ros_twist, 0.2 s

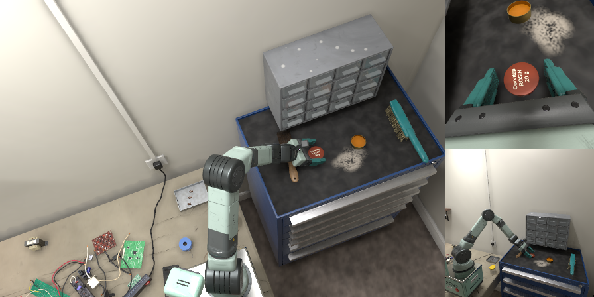R 335 -510 20, -1 -83 -56, -100 2 0, 78. Camera -267 -123 1519, 45 -3 -89, -32 -94 -13

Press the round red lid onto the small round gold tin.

twist: {linear: {x: 0.000, y: 0.000, z: 0.000}, angular: {x: 0.00, y: 0.00, z: 0.00}}
gripper: {position: 0.038}
